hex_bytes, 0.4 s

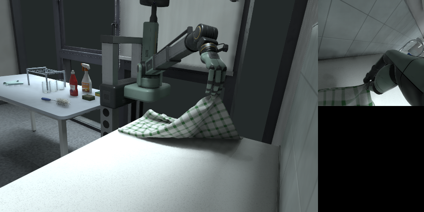R 206 162 715, 2 99 -14, 12 -14 -98, 0, tips 15 39 125, 25 48 125, 5 50 126, -13 47 122. Camera 1292, 2 30 95, 100 -7 0

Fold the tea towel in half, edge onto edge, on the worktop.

8249598B678E80E77CFFF800800800800800800800800800800800800
